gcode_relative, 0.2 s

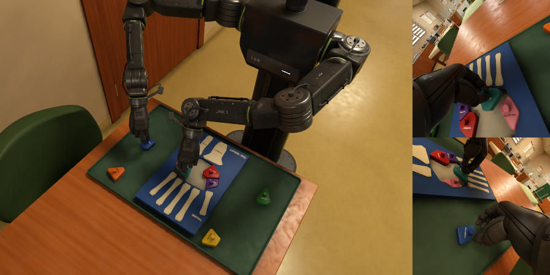R 495 -271 60, 0 0 -100, 77 64 0, 18, tips 13 24 105, 20 54 105, 6 55 105, -9 34 55, -18 32 50. L 523 -86 63, 0 0 -100, -93 -37 0, 3, tips 12 -30 104, 20 -45 105, 5 -47 105, -9 -36 47, -18 -35 43. Base. Camera 1009 244 948, -55 -29 -78, -54 84 6

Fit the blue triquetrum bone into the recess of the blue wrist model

T1 G91 G1 X0.4 Y1.5 Z0.0 A0.0 B0.0 C0.0 S18.0
T2 G91 G1 X0.4 Y1.3 Z-0.5 A0.0 B0.0 C0.0 S0.0
